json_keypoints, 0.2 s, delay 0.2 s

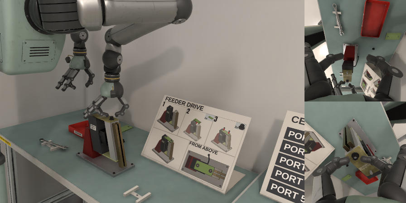R 349 -95 218, 0 -1 -100, -86 52 0, 24, tips 0 -22 129, 23 103 129, 0 20 131, -23 103 129. L 361 154 287, 0 -1 -100, 100 7 0, 53, tips 0 36 133, 23 -103 129, 0 -35 135, -23 -103 129. Base. Camera -307 -938 598, 70 66 -28, 70 -71 6
{"right": {"points": [348.7, -94.0, 337.8, 367.4, -106.2, 217.8, 329.8, -83.6, 217.7], "thumb": [0.0, -22.0, 129.1], "index": [23.0, 102.8, 128.8], "middle": [0.0, 19.6, 130.7], "ring": [-23.0, 102.8, 128.8]}, "left": {"points": [360.1, 154.3, 406.9, 397.2, 156.2, 287.1, 324.1, 150.9, 286.8], "thumb": [0.0, 36.3, 132.7], "index": [23.0, -102.7, 129.1], "middle": [0.0, -34.7, 134.6], "ring": [-23.0, -102.6, 129.2]}, "base": [0.0, 0.0, 0.000]}

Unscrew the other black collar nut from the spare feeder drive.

{"right": {"points": [349.1, -95.2, 328.4, 368.1, -107.4, 208.5, 330.3, -84.6, 208.3], "thumb": [0.0, -21.6, 129.3], "index": [23.0, 103.2, 129.3], "middle": [0.0, 19.8, 130.9], "ring": [-23.0, 103.2, 129.3]}, "left": {"points": [360.1, 154.3, 406.9, 397.5, 156.2, 287.0, 323.8, 150.9, 286.8], "thumb": [0.0, 36.3, 132.1], "index": [23.0, -102.9, 128.7], "middle": [0.0, -35.3, 134.9], "ring": [-23.0, -102.0, 129.6]}}
